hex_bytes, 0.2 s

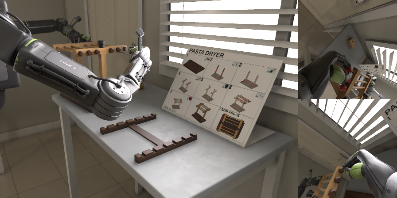R -81 149 1097, -66 0 75, 75 1 66, 0, tips 15 46 123, 23 51 126, 5 49 124, -10 43 56, -22 42 51. L -319 144 1361, 68 2 -73, -36 -87 -35, 13, tips 15 -33 123, 24 -61 124, 6 -61 125, -10 -43 56, -22 -42 51. Base. Camera 401, 0 33 95, 100 0 0

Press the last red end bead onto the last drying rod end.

80D80985A800800800FFF80080080080080080080080080080080080080080080080F7FD860800800800FFF800800800800800800800800800800800800800800800800800800
